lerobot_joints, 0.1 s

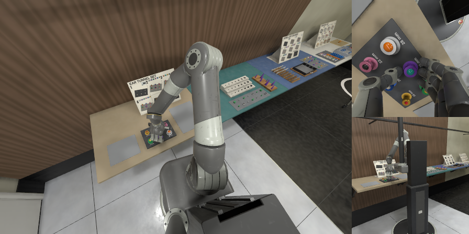R joints 16 45 41 129 -74 35 -82, 434 144 45, 0 0 -100, -87 50 0, 40, tips 0 -33 176, 30 31 178, 0 31 178, -30 31 178. Torso joints 862. Base. Camera 9 137 871, 55 -16 -82, -28 -96 0
{"j1.pos": 16.1, "j2.pos": 44.6, "j3.pos": 40.7, "j4.pos": 129.1, "j5.pos": -73.9, "j6.pos": 35.1, "j7.pos": -82.4, "grip.pos": 26, "thumb_x.pos": 0.0, "thumb_y.pos": -32.7, "thumb_z.pos": 175.8, "index_x.pos": 30.3, "index_y.pos": 30.8, "index_z.pos": 178.0, "middle_x.pos": 0.0, "middle_y.pos": 30.8, "middle_z.pos": 178.2, "ring_x.pos": -30.3, "ring_y.pos": 31.0, "ring_z.pos": 178.2, "t1.pos": 862.1, "forward.pos": 0.0, "left.pos": 0.0, "turn_left.pos": 0.0}

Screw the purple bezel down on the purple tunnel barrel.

{"j1.pos": 15.6, "j2.pos": 44.2, "j3.pos": 40.0, "j4.pos": 129.1, "j5.pos": -73.0, "j6.pos": 34.6, "j7.pos": -77.2, "grip.pos": 20, "thumb_x.pos": 0.0, "thumb_y.pos": -27.8, "thumb_z.pos": 175.8, "index_x.pos": 30.3, "index_y.pos": 25.9, "index_z.pos": 178.0, "middle_x.pos": 0.0, "middle_y.pos": 25.8, "middle_z.pos": 178.1, "ring_x.pos": -30.3, "ring_y.pos": 26.0, "ring_z.pos": 178.2, "t1.pos": 862.1, "forward.pos": 0.0, "left.pos": 0.0, "turn_left.pos": 0.0}
